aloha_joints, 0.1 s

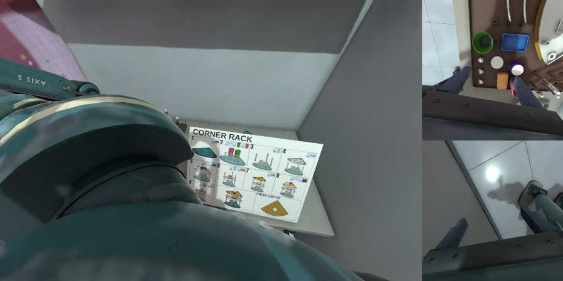R joints -16 25 -38 34 -135 10 -34, 33 -377 443, 1 -3 -100, -53 85 -3, 110. L joints 51 146 -98 119 -72 50 -93, 29 570 983, 0 0 -100, 83 56 -1, 90. Torso joints 454. Base. Head 52 46. Camera 80 63 1383, 43 55 -72, 78 -62 0
[0.889, 2.555, -1.714, 2.075, -1.249, 0.865, -1.626, 0.82, -0.273, 0.430, -0.658, 0.595, -2.349, 0.175, -0.586, 1.00, 0.454, 0.000, 0.000, 0.000, 0.901, 0.801]

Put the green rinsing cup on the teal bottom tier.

[0.889, 2.550, -1.834, 2.035, -1.241, 0.775, -1.717, 0.82, -0.268, 0.429, -0.667, 0.588, -2.334, 0.170, -0.594, 1.00, 0.454, 0.000, 0.000, 0.000, 0.901, 0.801]
